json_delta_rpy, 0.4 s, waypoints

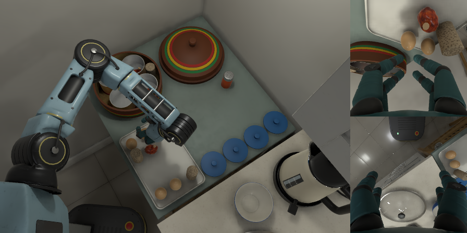R 348 17 1098, 0 0 -100, 0 100 0, 112, tips 19 -66 131, 19 66 131, -19 66 131, -19 -66 131. L 254 427 957, -56 26 -79, -42 -91 0, 17, tips 19 17 131, 19 -17 131, -19 -17 131, -19 16 131. Base. Camera 382 92 1898, -3 38 -93, 100 8 0

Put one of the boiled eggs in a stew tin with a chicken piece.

{"right": {"position": {"x": -0.2, "y": 0.0, "z": 0.0}}, "left": {"position": {"x": -19.1, "y": 10.5, "z": -43.9}, "grip": 0.35, "thumb": {"thumb_x": 0.0, "thumb_y": 12.0, "thumb_z": 0.0}, "index": {"index_x": 0.0, "index_y": -11.0, "index_z": 0.0}, "middle": {"middle_x": 0.0, "middle_y": -12.0, "middle_z": 0.0}, "ring": {"ring_x": 0.0, "ring_y": 12.0, "ring_z": 0.0}}, "base": {"forward": 0.0, "left": 0.1, "turn_left": 0.0}}
